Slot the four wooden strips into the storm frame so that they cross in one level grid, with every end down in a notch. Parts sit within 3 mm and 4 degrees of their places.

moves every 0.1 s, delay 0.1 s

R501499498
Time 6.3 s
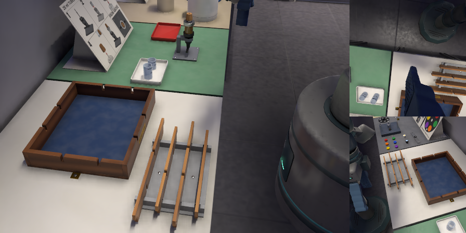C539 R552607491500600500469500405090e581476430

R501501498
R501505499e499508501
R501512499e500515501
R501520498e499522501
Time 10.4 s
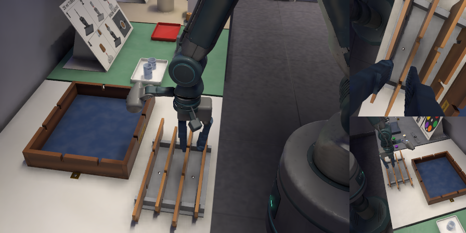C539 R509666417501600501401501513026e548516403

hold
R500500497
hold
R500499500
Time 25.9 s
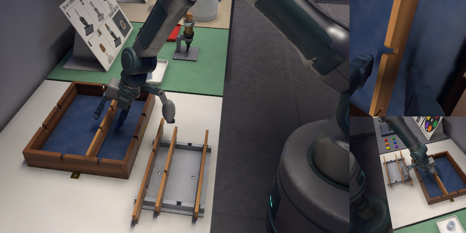C539 R457679461466594505593534485057e529543428

R496496499499500492500
R495495499498500488500
R494494501498500486500
R495494502498500485500
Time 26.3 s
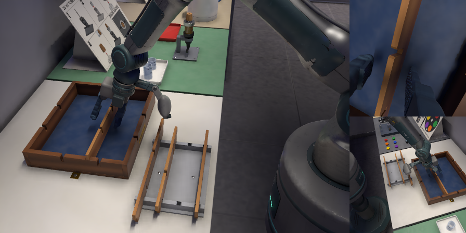C539 R455678460479598503596521484057e526546428

R496494501499500486500
R496494499499500488500
R497495499499500492500
R499497500499500495500
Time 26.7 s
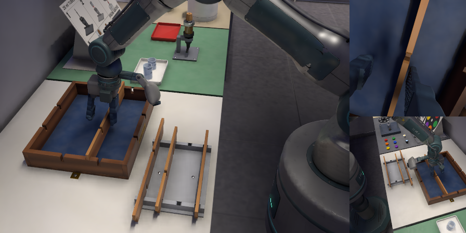C539 R452676461498600500599502484057e521553427

hold
hold
hold
R500499499500500500460
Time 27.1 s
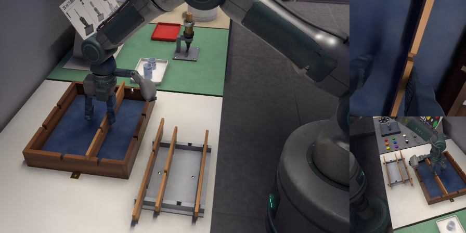C539 R452676461500600500599500484057e521554427

R500499499500500500460
R501499499500500500460
R501498499500500500460
R501498499
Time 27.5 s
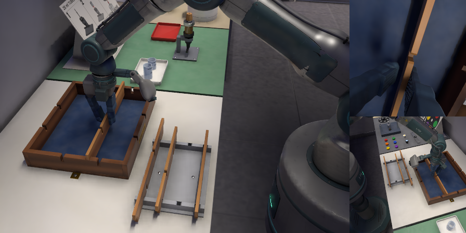C539 R452676461500600500599500484007e521554427

hold
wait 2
R501497499
R501495499
R502493499
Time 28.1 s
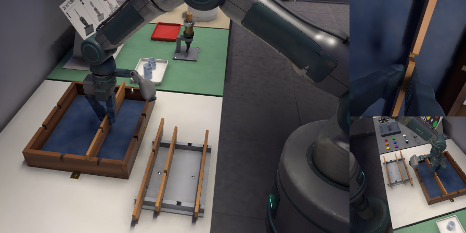C539 R452675461500600500599500484007e521554427

R504492499
R509493499
R513494499
R515497498
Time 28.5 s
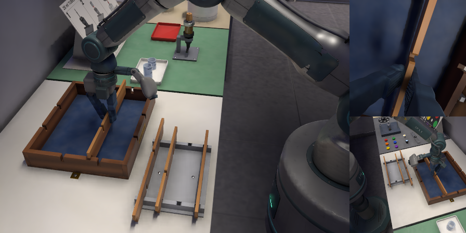C539 R454673461500600500599500484007e523550427

R514499498
R511499498
R508499498
R505498498
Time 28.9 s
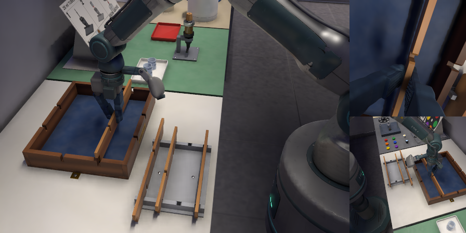C539 R459673460500600500599500484007e525548427

hold
R501498499
hold
hold
R501501499
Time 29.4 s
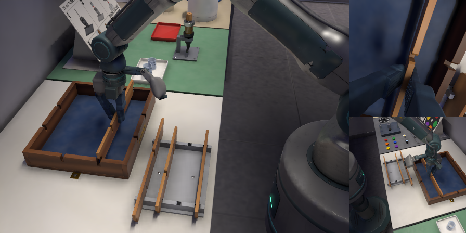C539 R460673460500600500599499484007e525547427

R500503499501501500500
R500506499
R501508499
R501510499
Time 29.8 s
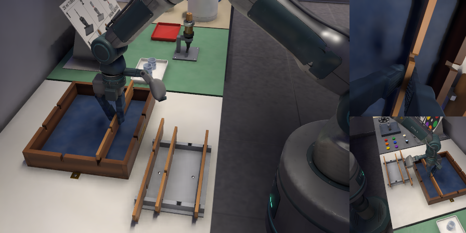C539 R459675460501600500599499483007e524549427

R501510498
R501510498
R501508499
R501506499
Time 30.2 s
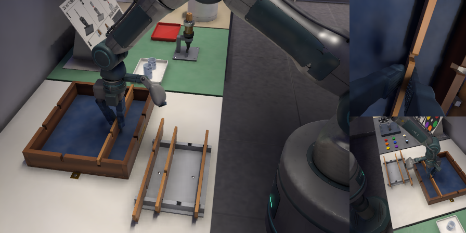C539 R459680460501600500599499483007e522551428

R500504499
hold
R501502499501500500500
hold
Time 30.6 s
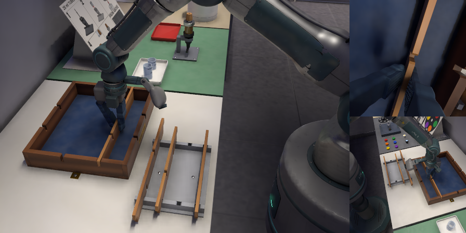C539 R459681460500600500599500483007e522552428

hold
R502500499501500500519
R503498499
hold
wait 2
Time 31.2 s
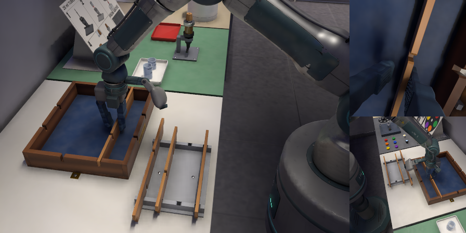C539 R460681460500600500599500483026e523551428

hold
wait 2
R501490499
R501480500
R501465499
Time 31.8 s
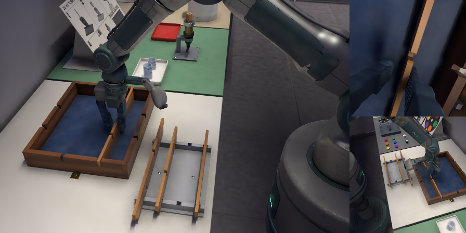C539 R460679460500600501599500483026e524549427

R503457496
R512459486
R523470475
R535485463
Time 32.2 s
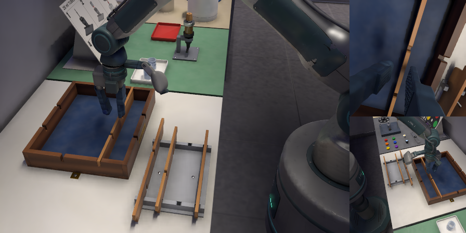C539 R463664457500600501599500483026e530537422

R543495455
R547503448
R547505446
R546509447499500499500
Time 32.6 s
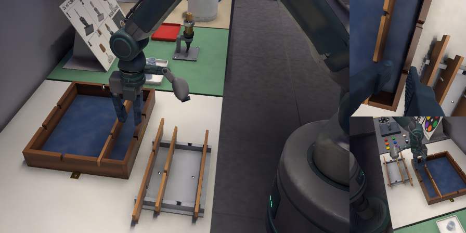C539 R479663439499600501599501483026e539525412

R543511451
R538512460
R531510469
R522507479
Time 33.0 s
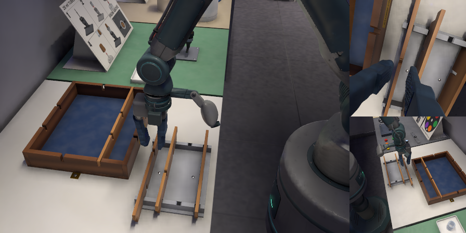C539 R495667421500600501599501483026e542521405

R514503486
R507501493
hold
hold
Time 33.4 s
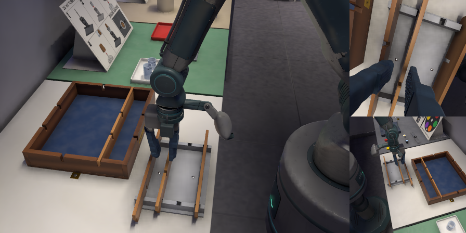C539 R500669416500600501599500483026e542520404

hold
hold
hold
R501499501
hold
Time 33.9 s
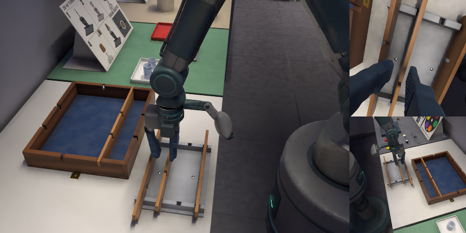C539 R500669416500600500599500483026e542520404

hold
hold
R501505498
R501511497
R501518497
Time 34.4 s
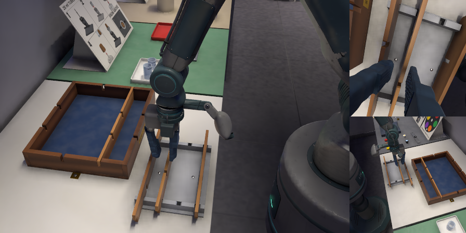C539 R500670416500600500599500483026e541521404

R501520499
R501520499
R499516500
R499511500
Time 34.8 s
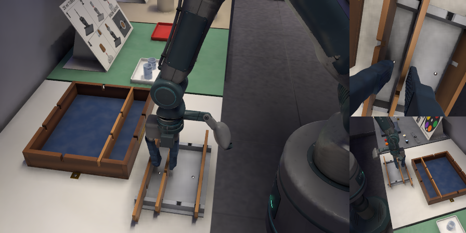C539 R500678415500600500599500483026e535527405

R500507500
hold
hold
hold
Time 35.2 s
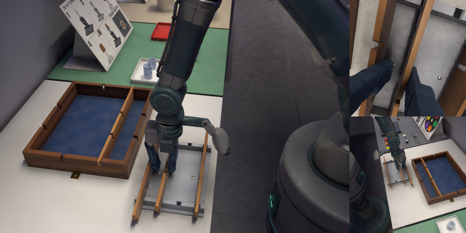C539 R499681415500600500599500483026e533528406

R501499500499500501474
hold
R501499500500500500500
hold
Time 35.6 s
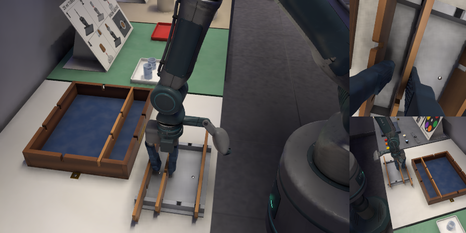C539 R499681415500600500599500483007e533528406

hold
hold
R502495500
R502490501
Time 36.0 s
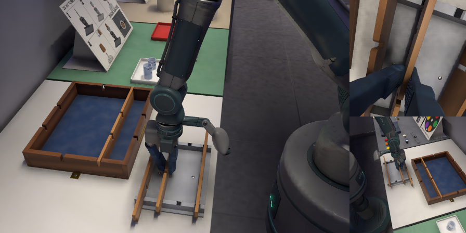C539 R499681415500600500599500483007e533528406

R502480501
R502470500
R500465500
R495464502
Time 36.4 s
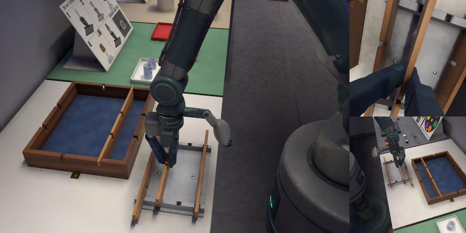C539 R499671415500600500599500483007e541521404

R489471505
R487479507
R489489506
R495495503
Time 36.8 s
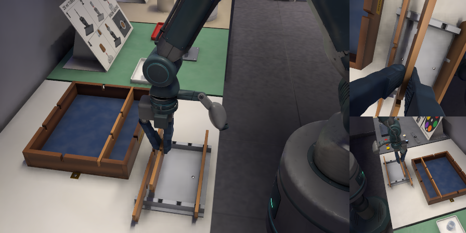C539 R495662418500600500599500483007e545518403

hold
hold
R495499502500505501500
R486500506500512500500
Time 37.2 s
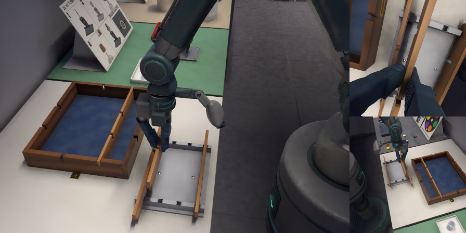C539 R494662418500600500598500481007e545518404

R470500514500523500500
R456499520500533500500
R447498525500541501500
R444498527500545501500
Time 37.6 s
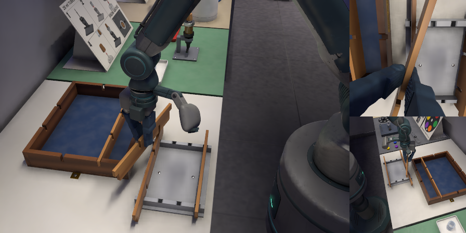C539 R478662425501600500582499443007e537525407

R443499529500547501500
R443500530500547501500
R445503528500545501500
R448506525501542502500
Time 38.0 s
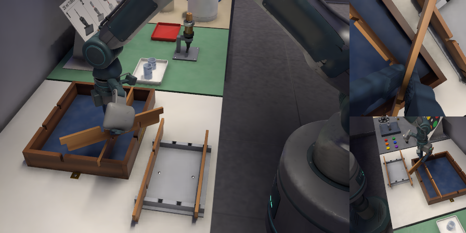C539 R455663437501600499530498405007e525539414

R455506520501536502500
R464503516501529502500
R475501511500520501500
R485500507500512501500
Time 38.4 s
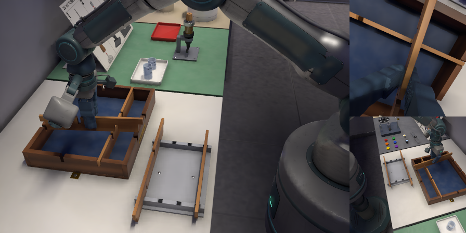C539 R440665444500600499488499401007e518552417

R494500503
hold
hold
hold
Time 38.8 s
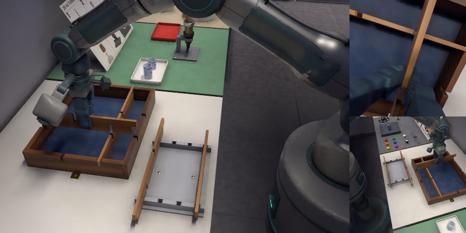C539 R438666445499600499484499401007e517553418

R501498499500501500500
hold
hold
hold
R500502501501500500500
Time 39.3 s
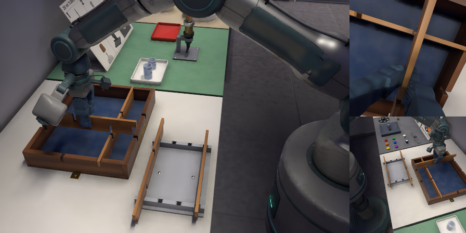C539 R438665445499600499483499401007e517553418

R499506501
R499509500
R500509499
R501508499
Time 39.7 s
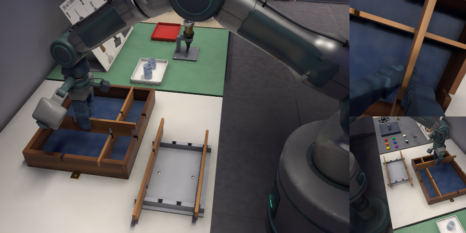C539 R437669445500600500483500401007e516556418

R502508499
R501509500
R501510501
R501511501
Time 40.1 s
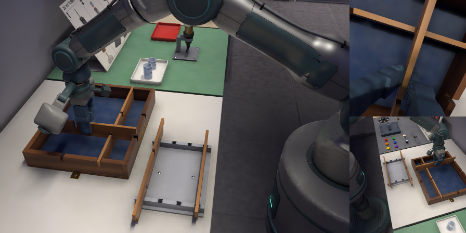C539 R437673445500600500483500401007e514558418

R502510500
R501510500
R500512500
R501510500
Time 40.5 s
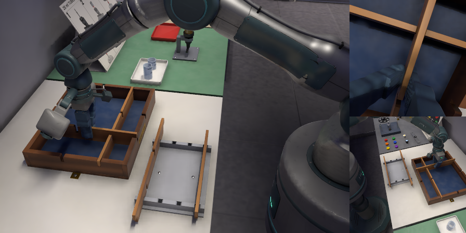C539 R437678445500600500483500401007e513561419

R501508500
R501506499
R501504499
R501503499
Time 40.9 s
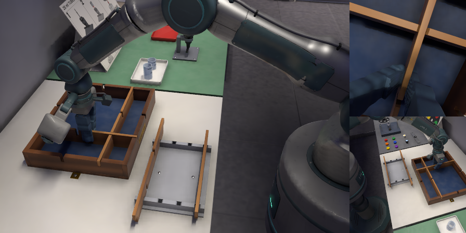C539 R437680445501600500483500401007e512563419

R501503499
hold
hold
R501501498500500501519
R501499496
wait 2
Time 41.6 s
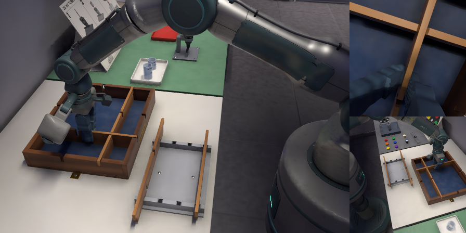C539 R437680445500600500483500401007e513563419

hold
hold
hold
hold
hold
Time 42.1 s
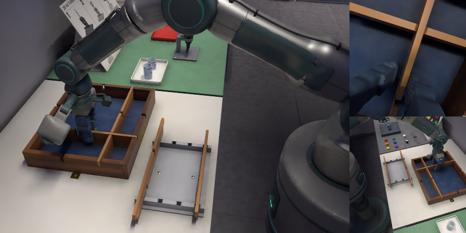C539 R437680444500600500483500401026e513562418

hold
R502490500
R502479499
R503464500
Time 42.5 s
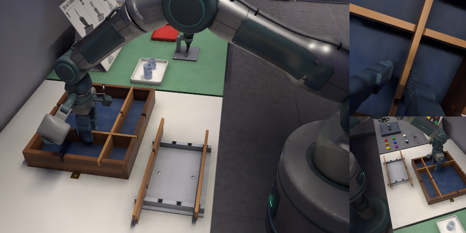C539 R438677444500600500483500401026e514560418

R505457499500503500500
R512462495500511500500
R520474489500519500500
R532486482500529500500
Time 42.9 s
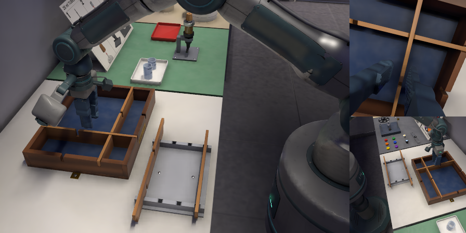C539 R442664443499600500470500405026e519548416

R541491477500537499500
R547496474499542499500
R546498473499543500500
R546502473500544500500
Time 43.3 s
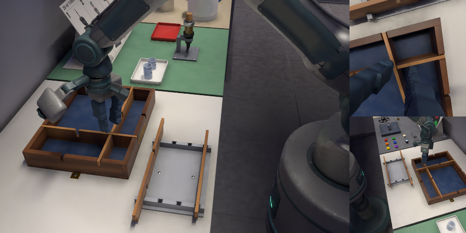C539 R460662432499600500420499440026e528535411

R545505473500543499500
R544509475499542499500
R541511478499539499500
R536510481500533499500
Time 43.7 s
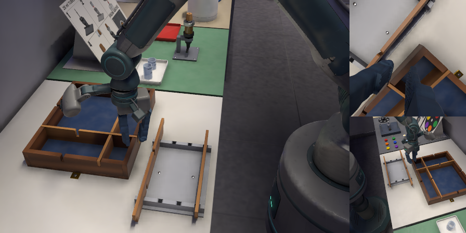C539 R475665423499600500401499487026e535527407

R529508484500526499500
R520505489500518500500
R513503494500511500500
R506500497500505500500
